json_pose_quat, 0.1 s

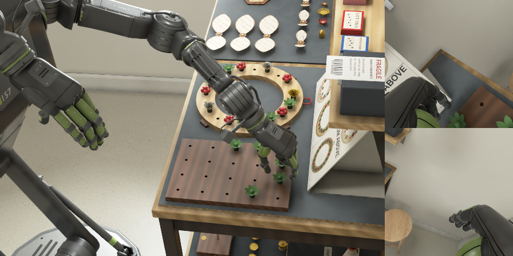R 446 -230 499, 0 0 -100, 100 0 0, 96, tips 15 -12 123, 21 106 124, 4 106 125, -13 107 122, -28 104 102. L 675 173 63, 4 0 -100, -100 2 -4, 30, tips 15 -15 125, 15 -78 126, 6 -43 74, -10 -40 66, -22 -39 60. Base. Camera 1036 -837 1217, -37 63 -68, 90 43 -9
{"right": {"position": [0.446, -0.230, 0.499], "rotation": [0.001, -0.707, -0.707, 0.000], "gripper": 0.096, "thumb": [0.015, -0.012, 0.123], "index": [0.021, 0.106, 0.124], "middle": [0.004, 0.106, 0.125], "ring": [-0.013, 0.107, 0.122], "little": [-0.028, 0.104, 0.102]}, "left": {"position": [0.675, 0.173, 0.063], "rotation": [0.015, -0.698, 0.715, -0.016], "gripper": 0.030, "thumb": [0.015, -0.015, 0.125], "index": [0.015, -0.078, 0.126], "middle": [0.006, -0.043, 0.074], "ring": [-0.010, -0.040, 0.066], "little": [-0.022, -0.039, 0.060]}, "base": [0.000, 0.000, 0.000]}

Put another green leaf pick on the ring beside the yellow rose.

{"right": {"rotation": [0.001, -0.707, -0.707, 0.001]}, "left": {"position": [0.674, 0.173, 0.045], "rotation": [0.015, -0.699, 0.715, -0.016], "thumb": [0.015, -0.016, 0.125], "ring": [-0.010, -0.040, 0.065], "little": [-0.021, -0.039, 0.060]}}
